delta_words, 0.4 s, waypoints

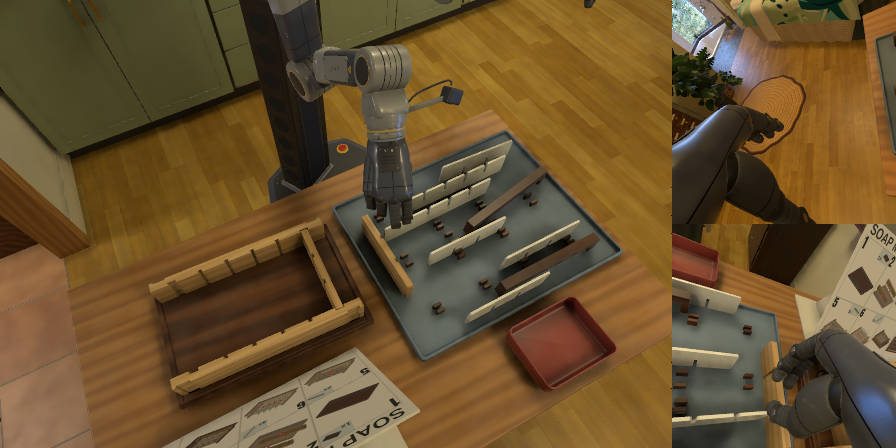R 78 637 402, 9 100 -4, -1 -4 -100, 20, tips 15 30 124, 23 64 125, 6 64 125, -10 40 66, -21 39 60. L 393 493 788, 0 100 0, -83 0 55, 96, tips 15 12 123, 21 -106 124, 4 -106 125, -13 -107 122, -28 -104 102. Base. Camera 759, -4 86 51, 100 5 0

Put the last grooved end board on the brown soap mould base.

R left 13 near 25 tipaway 1 cw 28 tipleft 2 open 1t500500500i500500500m500500500r500500500l500500500 L right 0 tipaway 0 B500500500
